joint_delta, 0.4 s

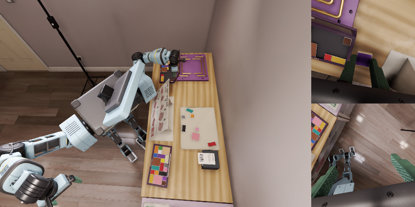R joints 25 134 30 89 138 -111 21, 358 -398 528, 0 0 -100, 0 -100 0, 110. L joints -50 29 94 124 86 -106 21, 41 604 172, 0 0 -100, 75 -66 1, 28. Torso joints 413. Base. Camera 690 -109 1310, -41 30 -86, 68 72 -7

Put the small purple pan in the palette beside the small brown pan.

R502502501496501497499500 L525426402410402590293495 T499 B500500500
